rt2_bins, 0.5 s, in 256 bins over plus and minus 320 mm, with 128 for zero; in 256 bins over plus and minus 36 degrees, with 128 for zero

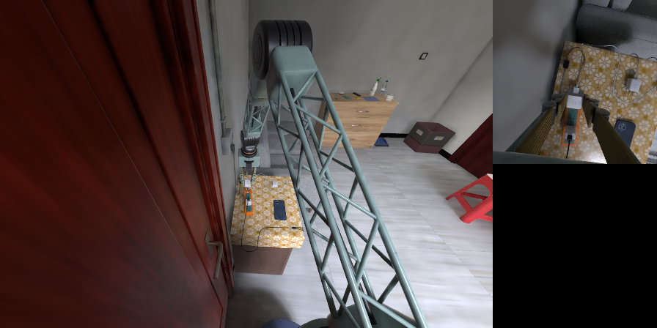R 832 200 874, 6 2 -100, 3 -100 -2, 41. Base. Camera 65 210 1644, 77 0 -63, 0 -100 0

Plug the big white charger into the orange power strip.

0 120 128 128 145 67 114 209 128 128 128
